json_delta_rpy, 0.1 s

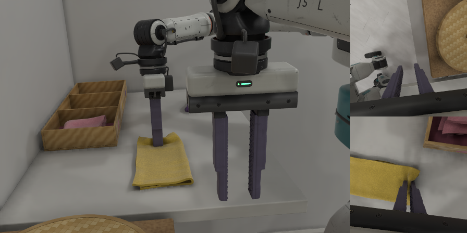R 533 -183 16, 0 12 -99, 1 -99 -12, 8. L 428 221 111, 0 0 -100, 100 -4 0, 32. Base. Camera 532 649 373, -5 -94 -34, -100 7 -5

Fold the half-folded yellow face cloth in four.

{"right": {"position": {"x": -0.8, "y": 4.2, "z": 12.0}, "rotation": {"roll": -0.6, "pitch": -0.1, "yaw": 0.0}, "grip": 0.05}}
